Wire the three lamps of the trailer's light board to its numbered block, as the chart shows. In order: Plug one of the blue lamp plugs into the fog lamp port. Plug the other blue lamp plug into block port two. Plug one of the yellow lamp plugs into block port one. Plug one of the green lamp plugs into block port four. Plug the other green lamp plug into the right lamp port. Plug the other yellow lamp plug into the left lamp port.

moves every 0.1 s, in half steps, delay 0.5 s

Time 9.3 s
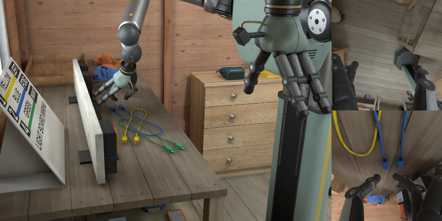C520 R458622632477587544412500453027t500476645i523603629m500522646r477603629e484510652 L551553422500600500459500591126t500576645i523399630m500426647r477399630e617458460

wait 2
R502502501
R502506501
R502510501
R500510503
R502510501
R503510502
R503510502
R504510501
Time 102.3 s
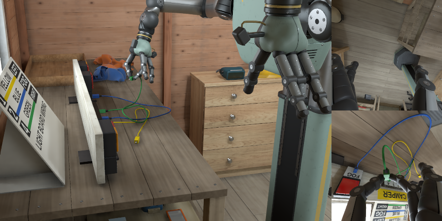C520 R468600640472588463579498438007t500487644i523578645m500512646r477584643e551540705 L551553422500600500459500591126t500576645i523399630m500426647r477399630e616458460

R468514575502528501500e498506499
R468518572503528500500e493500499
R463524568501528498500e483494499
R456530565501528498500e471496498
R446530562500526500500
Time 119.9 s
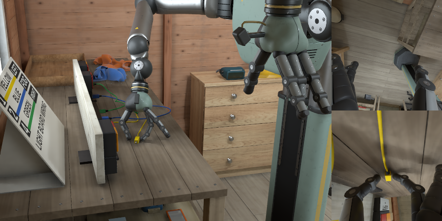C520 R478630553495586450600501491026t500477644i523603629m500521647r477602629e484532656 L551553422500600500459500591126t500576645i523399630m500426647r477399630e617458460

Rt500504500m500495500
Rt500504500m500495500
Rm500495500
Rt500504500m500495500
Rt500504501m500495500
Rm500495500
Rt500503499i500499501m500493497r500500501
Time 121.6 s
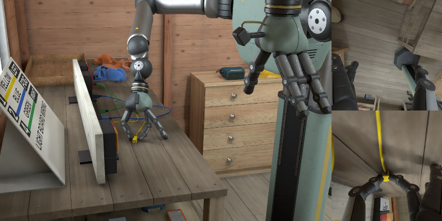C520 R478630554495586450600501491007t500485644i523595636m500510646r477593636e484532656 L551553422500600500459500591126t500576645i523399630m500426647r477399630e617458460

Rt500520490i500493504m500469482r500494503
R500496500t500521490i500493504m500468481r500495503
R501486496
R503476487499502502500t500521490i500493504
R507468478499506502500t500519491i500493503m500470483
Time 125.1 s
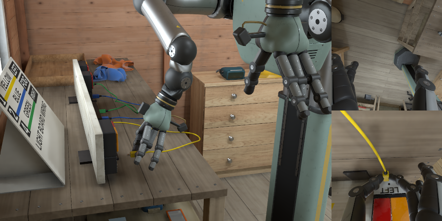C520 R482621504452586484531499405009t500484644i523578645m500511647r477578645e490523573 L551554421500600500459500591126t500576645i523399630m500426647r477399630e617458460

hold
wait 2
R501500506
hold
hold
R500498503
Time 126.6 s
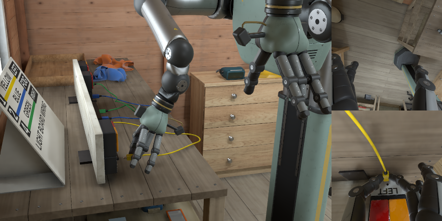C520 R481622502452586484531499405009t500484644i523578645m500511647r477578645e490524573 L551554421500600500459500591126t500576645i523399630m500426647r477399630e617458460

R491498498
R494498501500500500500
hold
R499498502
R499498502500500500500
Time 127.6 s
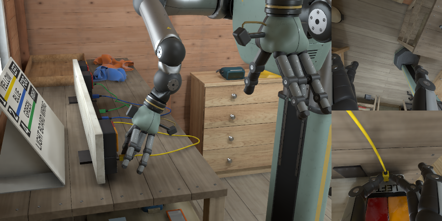C520 R476621500452586483531499405009t500484644i523578645m500511647r477578645e489524573 L551554421500600500459500591126t500576645i523399630m500426647r477399630e617458460

R499498502
hold
R498498503
R498498503
R496498502
hold
R496498502
hold
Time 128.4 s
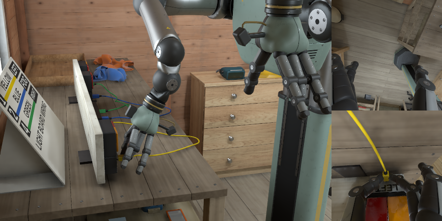C520 R475621500452586484531499405009t500484644i523578645m500511647r477578645e489524573 L551554421500600500459500591126t500576645i523399630m500426647r477399630e617458460

R496500502t500511495m500483492
R494500501t500513494m500479490
R494500501t500515493m500476487
R494498501t500517492m500473485
R493498499t500519491m500470483
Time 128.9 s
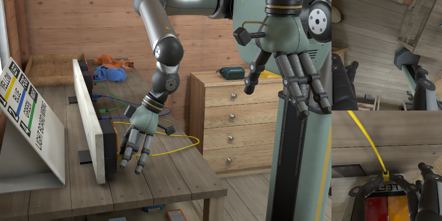C520 R474621500452586484531499405008t500484644i523578645m500511647r477578645e489524574 L551554421500600500459500591126t500576645i523399630m500426647r477399630e617458460

R492498501t500521490m500467480
R492498501
hold
R490498500
R490500500
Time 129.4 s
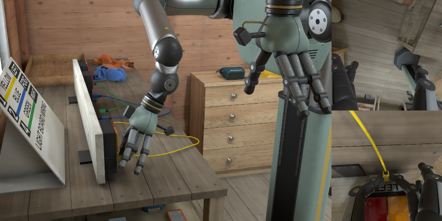C520 R474621500452586484531499405008t500485644i523578645m500511646r477578645e489524573 L551553421500600500459500591126t500576645i523399630m500426647r477399630e617458460

R489500501
R487500500
hold
R487498500
R487498500
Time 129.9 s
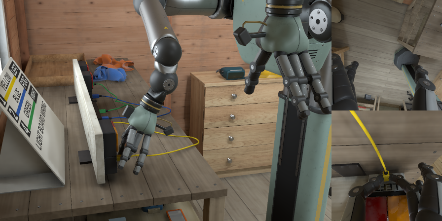C520 R473621499453587484531499405007t500485644i523578645m500510646r477578645e489524574 L551553421500600500459500591126t500576645i523399630m500426647r477399630e617458460

R487498500
R487498500
R486498499
hold
R486498499
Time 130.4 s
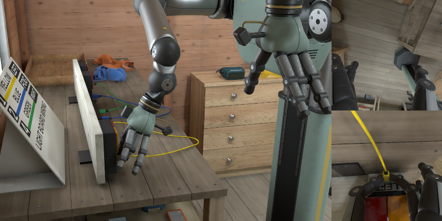C520 R472621499453587484531499405007t500486644i523578645m500510646r477578645e489524574 L551554421500600500459500591126t500576645i523399630m500426647r477399630e617458460

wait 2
R490498500
R496498502
R502498501
R506498502
hold
Rt500518492m500470483
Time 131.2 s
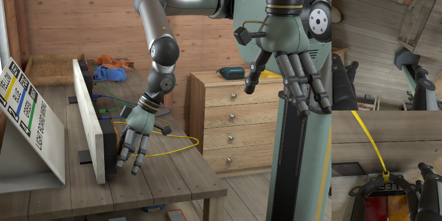C520 R472621499453587484531499405007t500485644i523578645m500510646r477578645e489524574 L551553421500600500459500591126t500576645i523399630m500426647r477399630e617458460

Rt500512495i500498501m500479489r500499500
Rt500508497m500484493
Rt500510496i500499501m500483492
Rt500513495i500501500m500479490
Rt500515494m500476488r500501500
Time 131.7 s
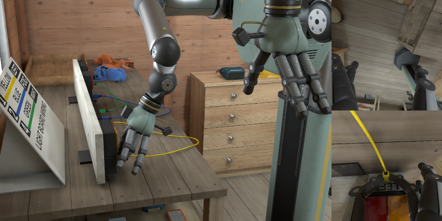C520 R472621499452586484531499405007t500485644i523578645m500510646r477578645e489524574 L551554421500600500459500591126t500576645i523399630m500426647r477399630e617458460

Rt500517492m500473485
Rt500520491m500470483
R505498504t500522489m500468480
Rt500516493m500475487
Rt500505498m500491496
Rt500499500m500501500e502498497
R502498504
Rt500499500
Rt500499500m500500499
Rt500497500m500502500
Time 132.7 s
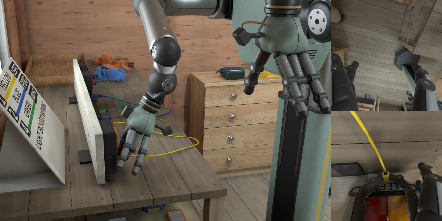C520 R473621499452586484531499405008t500485644i523578645m500510647r477578646e489524574 L551554421500600500459500591126t500576645i523399630m500426647r477399630e617458460

R502496504t500492500i500508496m500509500r500508496
R505490504t500491500i500515492m500512500r500514492
R509480505t500493500i500519488m500509499r500517489
R514472508t500497500i500513491m500504500r500516489
R519470508t500501500i500511492r500512491
R521470506t500501500i500507494r500508494
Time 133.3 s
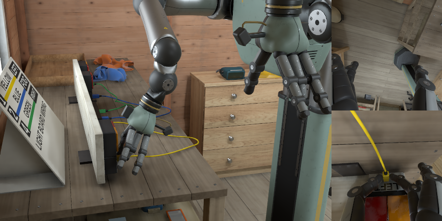C520 R473621500452586484531499405017t500480645i523579645m500515647r477579645e489524574 L551554421500600500459500591126t500576645i523399630m500426647r477399630e617459460

R515482504i500505496
Rr500502498
hold
Ri500504497
R502496504t500498500m500502500
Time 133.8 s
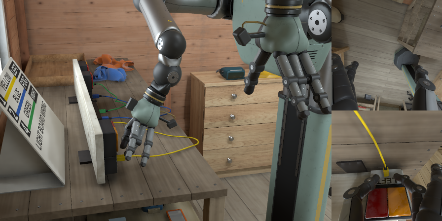C520 R477615501452586483531499405031t500475645i523601631m500523647r477600631e489520574 L551554421500600500459500591126t500576645i523399630m500426647r477399630e617459460

R505490507t500495500i500502498m500506500e504486495
R508484509501500498500t500491500m500509500e505474497
R510478510501498496500t500489500m500511500e504466501
R512474514502498494500t500488500m500511500e501468508
R512464517502498494500t500488500m500512500e503456512
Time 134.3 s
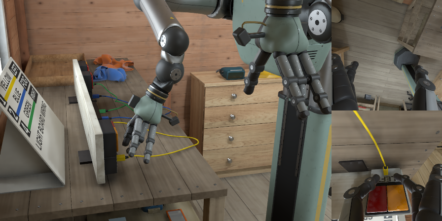C520 R477614501452586484531499405031t500475645i523602630m500523647r477602629e489520574 L551554421500600500459500591126t500576645i523399630m500426647r477399630e617459460

R513462518501498493500t500487500m500512500e506450512
R517464521502498491500t500487500m500512500
R518468522505498491500t500487500m500512500
R518466522505498491500t500487500m500512500
R517464521503498490500t500487500m500512500
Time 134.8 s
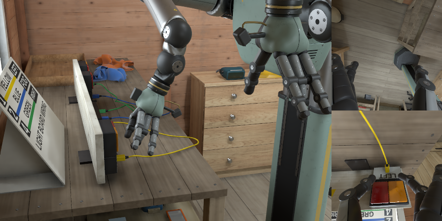C520 R480608503456588484532499405058t500462645i523602629m500538647r477602629e490510576 L551554421500600500459500591126t500576645i523399630m500426647r477399630e617458460

R517464521503498490500t500488500m500512499e502466520
R515464522503498493500t500488500m500512499e510454516
R518464525503498493500t500488500m500512499e508460519
R520464526505498491500t500489501m500511500e501472524
R516462525503498490500e506468525
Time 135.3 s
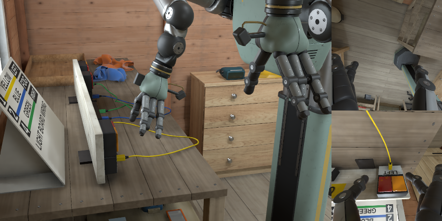C520 R484599509463592486534499406094t500444645i523602629m500556647r477602629e489502582 L551554421500600500459500591126t500576645i523399630m500426647r477399630e617458460

R513464526503498490500t500497500e512458523
R514466527505498491500t500497499
R519468528503496493500
R516470528503498493500
R516468528503498493500
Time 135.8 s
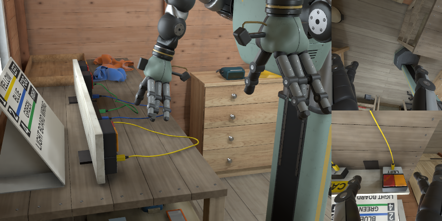C520 R489589515471595488536499407126t500427646i523602629m500573646r477602629e491491588 L551554421500600500459500591126t500576645i523399630m500426647r477399630e617458460

R515468530503498493500
R515468530503498493500
R516470528502498494500
R516472528502498494500e505482522
R514472527504500495500e514470521
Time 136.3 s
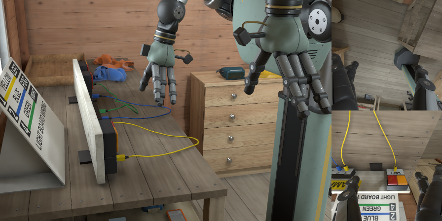C520 R493581521478597491538500408126t500425645i523602629m500574647r477602629e492484595 L551554421500600500459500591126t500576645i523399630m500426647r477399630e617458460

R517472527504500495500e521464519
R518474525501500496500e517472521
R517476527501498496500
R514480524
R509482520501500498500
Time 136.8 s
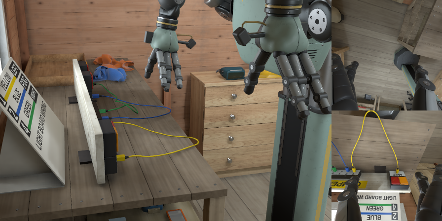C520 R497573529484598493540500408126t500424645i523602629m500574647r477602629e493479602 L551553421500600500459500591126t500576645i523399630m500426647r477399630e617458460

R507486513501500498500
R507490508501500498500
R505494507
hold
hold
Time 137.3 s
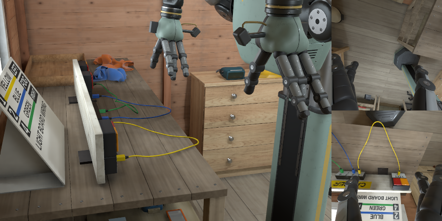C520 R501567534487599494540500409126t500424645i523602629m500574647r477602629e496474609 L551554421500600500459500591126t500576645i523399630m500426647r477399630e617458460

hold
hold
hold
hold
hold
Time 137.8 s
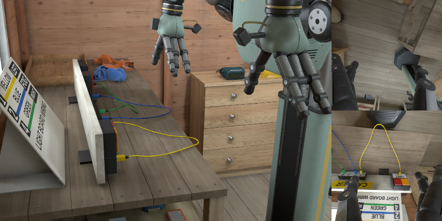C520 R501566535487599495540500409126t500424645i523602629m500574647r477602629e496473609 L551554421500600500459500591126t500576645i523399630m500426647r477399630e617458460

hold
hold
hold
hold
hold
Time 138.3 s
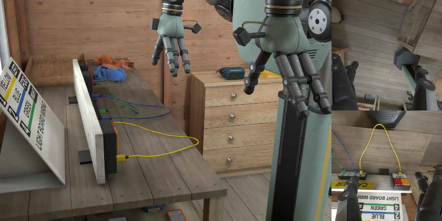C520 R501566535487599495540500409126t500424645i523602629m500574647r477602629e496473609 L551554421500600500459500591126t500576645i523399630m500426647r477399630e617458460

done
